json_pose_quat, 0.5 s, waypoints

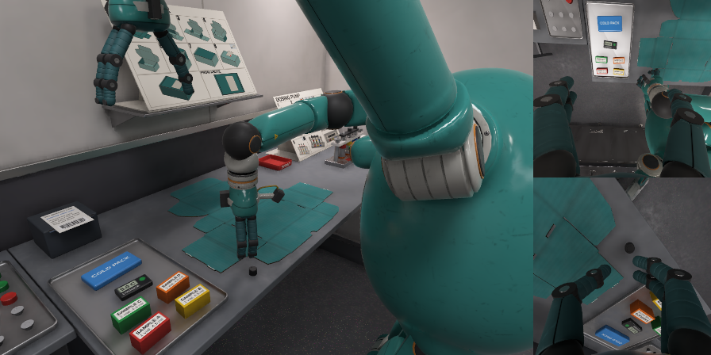R 316 253 67, 2 -1 -100, -77 64 -2, 30, tips 0 -24 146, 12 23 147, -12 23 146. L 396 378 398, 1 1 -100, 0 -100 -1, 126, tips 0 75 145, 12 -74 147, -12 -74 147. Base. Camera -76 670 461, 58 -72 -38, -78 -62 0
{"right": {"position": [0.316, 0.253, 0.067], "rotation": [0.005, -0.427, 0.904, -0.010], "gripper": 0.030, "thumb": [0.000, -0.024, 0.146], "index": [0.012, 0.023, 0.147], "middle": [-0.012, 0.023, 0.146]}, "left": {"position": [0.396, 0.378, 0.398], "rotation": [0.003, -1.000, 0.000, -0.003], "gripper": 0.126, "thumb": [0.000, 0.075, 0.145], "index": [0.012, -0.074, 0.147], "middle": [-0.012, -0.074, 0.147]}, "base": [0.000, 0.000, 0.000]}

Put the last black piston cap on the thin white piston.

{"right": {"position": [0.298, 0.250, 0.047], "rotation": [0.003, -0.350, 0.937, -0.007], "thumb": [0.000, -0.024, 0.145]}, "left": {"position": [0.395, 0.378, 0.398]}}
